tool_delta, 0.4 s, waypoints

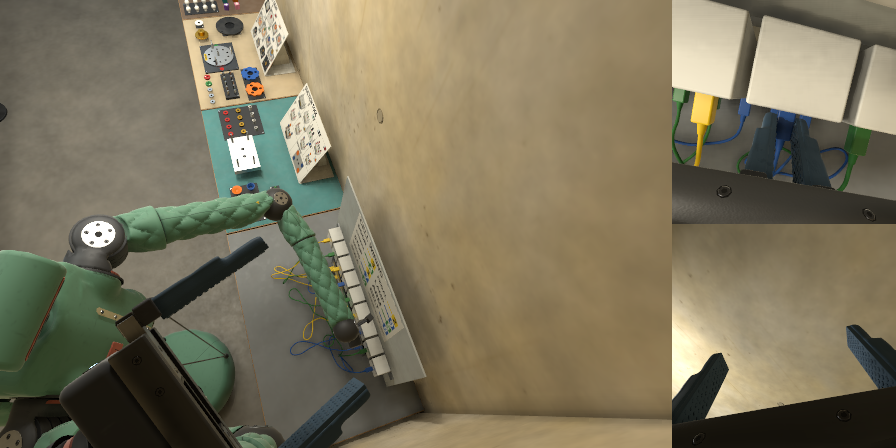R 0 253 50, 76 0 65, 60 36 -71, 110. L 227 1469 268, 32 94 11, 30 0 -95, 15. Base. Camera 2463, 9 89 45, 100 -10 0

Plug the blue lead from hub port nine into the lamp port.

R500500500500500500500 L500501501499500500516 B500500500
